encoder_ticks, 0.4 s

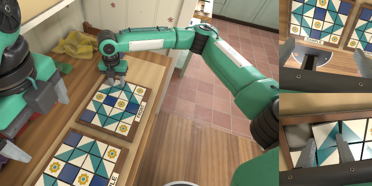R joints 83 64 -84 93 91 -98 116, 566 -443 884, -16 -1 -99, -99 -5 16, 38. L joints 102 0 -67 71 94 -115 74, 576 -82 1154, 0 0 -100, 0 -100 0, 110. Torso joints 556. Base. Camera 399 15 1435, 8 -62 -78, -96 -25 9
2991,2777,1096,3109,3081,931,3369,38,3205,2054,1287,2858,3119,734,2890,110,556,0,0,2048

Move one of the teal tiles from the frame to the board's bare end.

2985,2756,1095,3064,3074,934,3344,38,3205,2052,1286,2854,3118,734,2888,110,556,0,0,2048
